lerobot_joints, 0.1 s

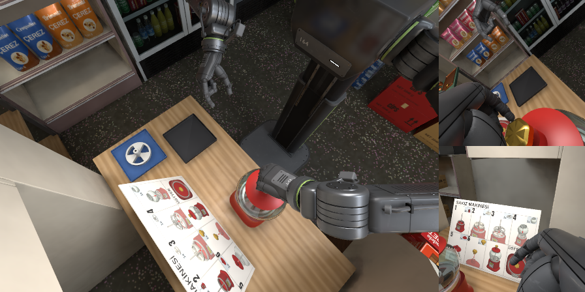R joints 70 59 -65 133 59 -57 90, 457 -74 1195, -1 65 -76, 100 3 0, 33, tips 13 8 105, 13 71 106, 5 37 63, -9 34 56, -18 33 50. L joints 105 54 -105 94 128 -63 -55, 513 187 1168, 0 0 -100, -8 100 0, 28, tips 12 -11 105, 13 -67 106, 5 -36 62, -9 -34 55, -18 -33 50. Torso joints 852. Base. Camera 682 199 1667, -25 -31 -92, -77 64 -1
{"right_j1.pos": 69.6, "right_j2.pos": 59.4, "right_j3.pos": -65.0, "right_j4.pos": 133.5, "right_j5.pos": 59.5, "right_j6.pos": -56.9, "right_j7.pos": 89.6, "right_grip.pos": 41, "right_thumb_x.pos": 12.9, "right_thumb_y.pos": 7.8, "right_thumb_z.pos": 104.6, "right_index_x.pos": 12.9, "right_index_y.pos": 70.8, "right_index_z.pos": 105.6, "right_middle_x.pos": 5.1, "right_middle_y.pos": 36.7, "right_middle_z.pos": 62.8, "right_ring_x.pos": -8.6, "right_ring_y.pos": 34.2, "right_ring_z.pos": 55.7, "right_little_x.pos": -17.6, "right_little_y.pos": 32.7, "right_little_z.pos": 49.7, "left_j1.pos": 105.2, "left_j2.pos": 53.9, "left_j3.pos": -105.0, "left_j4.pos": 93.6, "left_j5.pos": 128.3, "left_j6.pos": -63.1, "left_j7.pos": -55.4, "left_grip.pos": 34, "left_thumb_x.pos": 12.4, "left_thumb_y.pos": -11.5, "left_thumb_z.pos": 104.5, "left_index_x.pos": 12.6, "left_index_y.pos": -67.3, "left_index_z.pos": 105.5, "left_middle_x.pos": 5.0, "left_middle_y.pos": -36.3, "left_middle_z.pos": 62.2, "left_ring_x.pos": -8.5, "left_ring_y.pos": -33.7, "left_ring_z.pos": 55.0, "left_little_x.pos": -18.1, "left_little_y.pos": -32.6, "left_little_z.pos": 49.9, "t1.pos": 852.3, "forward.pos": 0.0, "left.pos": 0.0, "turn_left.pos": 0.0}

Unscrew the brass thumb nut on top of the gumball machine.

{"right_j1.pos": 69.6, "right_j2.pos": 59.4, "right_j3.pos": -65.0, "right_j4.pos": 133.5, "right_j5.pos": 59.5, "right_j6.pos": -56.9, "right_j7.pos": 89.6, "right_grip.pos": 42, "right_thumb_x.pos": 13.0, "right_thumb_y.pos": 7.0, "right_thumb_z.pos": 104.6, "right_index_x.pos": 12.9, "right_index_y.pos": 71.0, "right_index_z.pos": 105.6, "right_middle_x.pos": 5.1, "right_middle_y.pos": 36.7, "right_middle_z.pos": 62.6, "right_ring_x.pos": -8.6, "right_ring_y.pos": 34.2, "right_ring_z.pos": 55.7, "right_little_x.pos": -18.1, "right_little_y.pos": 32.6, "right_little_z.pos": 49.4, "left_j1.pos": 105.2, "left_j2.pos": 54.0, "left_j3.pos": -105.0, "left_j4.pos": 93.6, "left_j5.pos": 128.2, "left_j6.pos": -63.0, "left_j7.pos": -55.3, "left_grip.pos": 26, "left_thumb_x.pos": 12.3, "left_thumb_y.pos": -15.8, "left_thumb_z.pos": 104.5, "left_index_x.pos": 12.6, "left_index_y.pos": -63.0, "left_index_z.pos": 105.5, "left_middle_x.pos": 4.7, "left_middle_y.pos": -36.4, "left_middle_z.pos": 61.9, "left_ring_x.pos": -8.6, "left_ring_y.pos": -33.0, "left_ring_z.pos": 54.5, "left_little_x.pos": -17.9, "left_little_y.pos": -32.3, "left_little_z.pos": 49.6, "t1.pos": 852.3, "forward.pos": 0.0, "left.pos": 0.1, "turn_left.pos": 0.0}
